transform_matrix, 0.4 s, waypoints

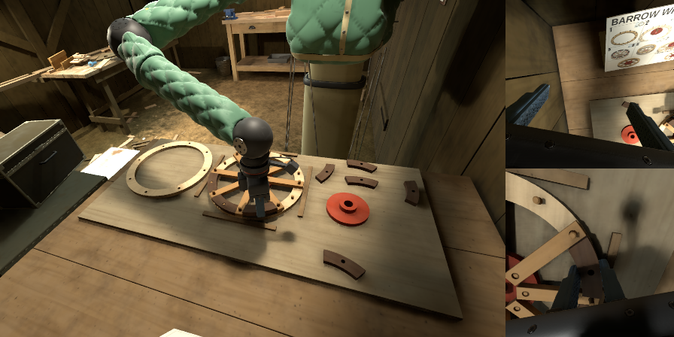R 723 -47 47, 7 4 -100, 87 49 8, 28. L 947 375 431, 20 2 -98, -24 -97 -7, 110. Camera 1092 141 531, -68 -36 -64, -40 91 -9
right matrix: -0.489 0.870 0.070 0.723 0.873 0.487 0.038 -0.047 -0.002 0.080 -0.997 0.047; gripper: 0.028
left matrix: 0.951 -0.236 0.202 0.947 -0.245 -0.969 0.023 0.375 0.190 -0.071 -0.979 0.431; gripper: 0.110

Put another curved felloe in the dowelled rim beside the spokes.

right matrix: -0.489 0.872 0.006 0.723 0.872 0.489 0.000 -0.047 -0.003 0.005 -1.000 0.040; gripper: 0.000
left matrix: 0.951 -0.236 0.202 0.947 -0.245 -0.969 0.022 0.375 0.190 -0.070 -0.979 0.431
